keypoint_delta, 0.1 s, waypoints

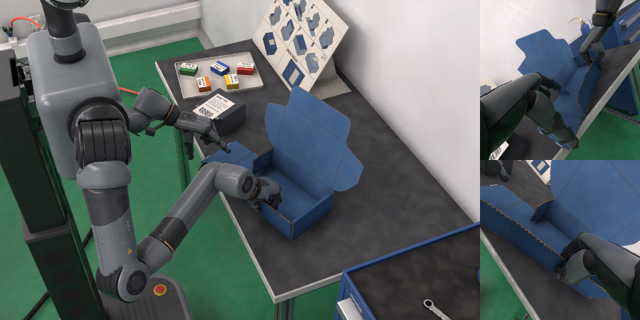R 33 1231 1062, 0 100 0, 73 0 69, 0, tips 17 38 123, 24 53 125, 6 53 124, -13 52 120. L -113 1190 1240, 34 93 -16, -94 35 6, 71, tips 17 13 122, 29 -105 124, 6 -44 75, -13 -40 67. Base. Camera 1271, -1 70 71, 100 2 0

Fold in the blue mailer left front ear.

R501504500498499500499499500t504520493i499489495m500495498r500498499 L454512462524500511511492513t500500500i500500500m500500501r500500500 B500500500
